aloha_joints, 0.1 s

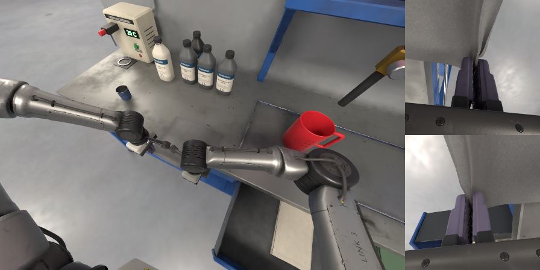R joints 79 4 -93 111 79 -90 23, 346 89 915, 0 0 -100, 99 -11 0, 6. L joints -51 125 25 131 87 -54 -33, 373 315 917, 0 0 -100, -99 12 0, 5. Torso joints 306. Base. Head 20 59. Camera 223 23 1439, 48 17 -86, 33 -94 0
[-0.884, 2.173, 0.444, 2.285, 1.524, -0.939, -0.569, 0.06, 1.386, 0.075, -1.623, 1.929, 1.377, -1.575, 0.398, 0.06, 0.306, 0.000, 0.000, 0.000, 0.341, 1.038]

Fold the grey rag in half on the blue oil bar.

[-0.855, 2.072, 0.422, 2.334, 1.392, -0.883, -0.537, 0.05, 1.386, 0.075, -1.621, 1.930, 1.379, -1.576, 0.399, 0.07, 0.305, 0.000, 0.000, 0.000, 0.340, 1.038]
